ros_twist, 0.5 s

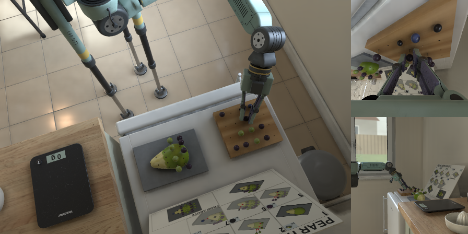R 749 176 908, 43 -48 -77, 74 67 0, 16. Base. Camera 861 -132 1699, -30 14 -94, 59 81 -6

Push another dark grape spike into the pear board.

twist: {linear: {x: 0.002, y: -0.019, z: 0.084}, angular: {x: -0.07, y: 0.09, z: -0.02}}
gripper: {position: 0.012}
cmd_vel: {linear: {x: 0.000, y: 0.000}, angular: {z: 0.000}}
